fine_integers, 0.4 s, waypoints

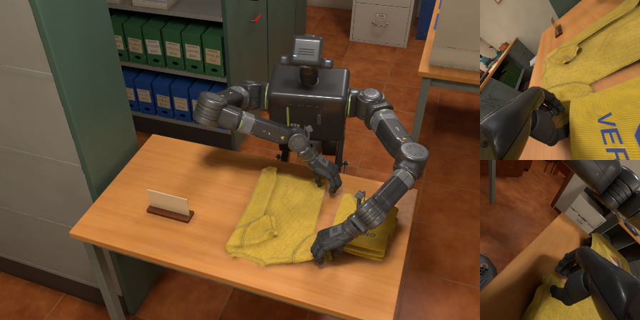R 348 102 17, -1 1 -100, 10 99 1, 28, tips 15 25 124, 21 68 126, 4 68 125, -12 68 121, -28 70 109. L 658 137 18, -1 0 -100, -14 99 0, 28, tips 15 -25 124, 21 -69 125, 4 -68 125, -13 -69 122, -28 -71 109. Base. Camera 1717 157 1260, -75 -20 -64, -22 98 -5
34790,10161,1679,-1593,-31322,-87,2786,1526,2529,12429,2125,6800,12551,373,6831,12513,-1218,6826,12139,-2772,7019,10891,65820,13718,1779,2185,-31283,37,2842,1459,-2500,12417,2074,-6861,12550,401,-6822,12482,-1256,-6944,12152,-2784,-7099,10908,0,0,0

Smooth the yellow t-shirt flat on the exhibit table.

34769,10162,1599,-1600,-31325,-95,2737,1529,2614,12431,2121,6833,12552,370,6823,12516,-1217,6842,12140,-2765,7004,10889,65765,13611,1577,2183,-31284,37,2887,1472,-2495,12419,2071,-6867,12548,399,-6814,12485,-1253,-6893,12149,-2780,-7116,10909,0,0,0
